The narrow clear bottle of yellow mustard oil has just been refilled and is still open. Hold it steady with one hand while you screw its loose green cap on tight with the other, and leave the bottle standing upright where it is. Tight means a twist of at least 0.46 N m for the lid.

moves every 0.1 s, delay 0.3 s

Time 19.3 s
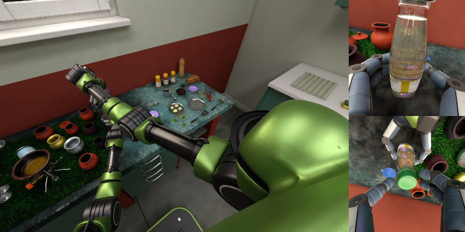C547 R395629398479598502477497403045t500468645i512530646m488530646e470598329 L395658398425525562564500577046t500531644i512468646m488467646e440641265

R500498501502462502500t500510500i500489500m500489500
Rt500511500i500489500m500488500
R500499500500491501500t500504501i500498500m500497500 L500506498
Rt500504499i500498499m500498499
Rt500515494i500490496m500490496
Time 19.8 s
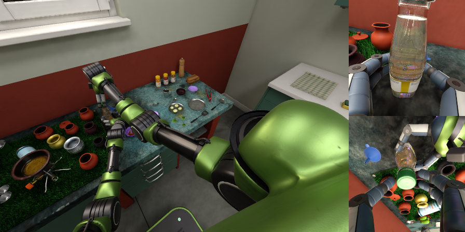C547 R395629398481598489548500412034t500474645i512524646m488524647e475601333 L395658398425525562564500577046t500531644i512468646m488467646e440641265

R500500499t500521491i500484494m500485494
Rt500515494i500488496m500488496
R500499499500501500500t500517494i500485496m500485496
R501499499500510500500t500520493i500483495m500483495
R501499498500521500500t500521492
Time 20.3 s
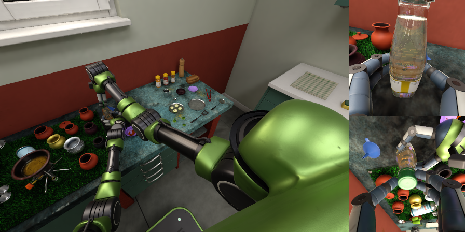C547 R395629398481597488552500415028t500477644i512522645m488522646e476601333 L395658398425525562564500577046t500531644i512468646m488467646e440641265

R501499498500534500500m500483494
R501500497500543500500t500522492
R501500497500549500500t500523491i500482494m500481493
R501500497500552500500t500524490i500481494
R501500497500553499500
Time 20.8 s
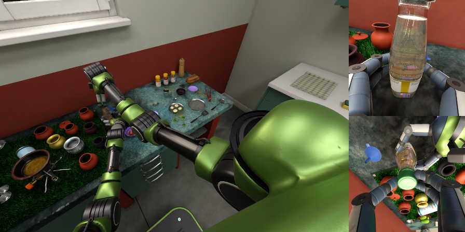C547 R395629398478597492531499405027t500477644i512521646m488521646e474602330 L395658398425525562564500577046t500531644i512468646m488467646e440641265

R501500498501552499500
R501499498501548499500
R501499498501543499500t500519493i500485495m500484495 L500506499
R501499498500530499500t500507498i500494499m500494499
Rt500499500i500501500m500501500
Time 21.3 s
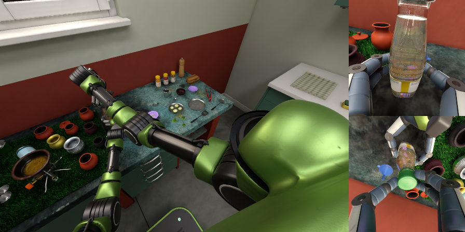C547 R395629398478597507463499407027t500477644i512521646m488521646e467595327 L395658398425525562564500577046t500531644i512468646m488467646e440641265

Rt500498500i500502500m500502500
Rt500497500i500503500m500503500
R501500499t500497500i500504500m500504500
Rt500495501i500507500m500507500
hold
